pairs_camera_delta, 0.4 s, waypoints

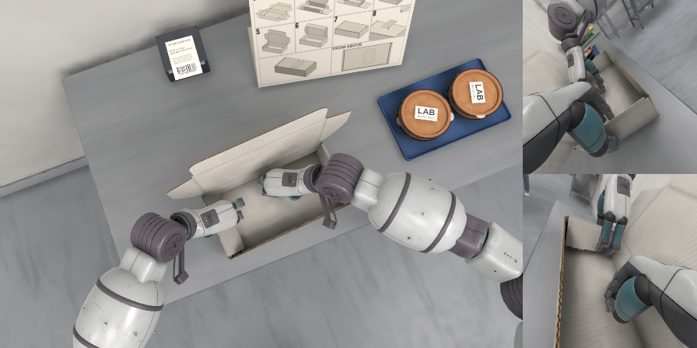R 52 48 1067, 1 18 98, -98 -18 4, 0, tips 22 54 147, 30 69 150, 6 73 151. L -106 115 1028, -6 7 100, -91 41 -8, 39, tips 22 -28 153, 30 -85 154, 6 -89 154. Base. Camera 1079, 0 -18 -98

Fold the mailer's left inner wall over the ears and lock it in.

R: position x=-47 y=+12 z=-76 rotation rx=-1.8 ry=-2.8 rz=+19.4 grip=+14 thumb thumb_x=-1 thumb_y=-14 thumb_z=+6 index index_x=+0 index_y=+7 index_z=+4 middle middle_x=+0 middle_y=+3 middle_z=+3 | L: position x=-5 y=+6 z=+15 rotation rx=+10.7 ry=-2.1 rz=+1.3 grip=-21 thumb thumb_x=+0 thumb_y=-7 thumb_z=-1 index index_x=+0 index_y=+4 index_z=-1 middle middle_x=+0 middle_y=+3 middle_z=-1 | base forward=+0 left=+0 turn_left=+0.0
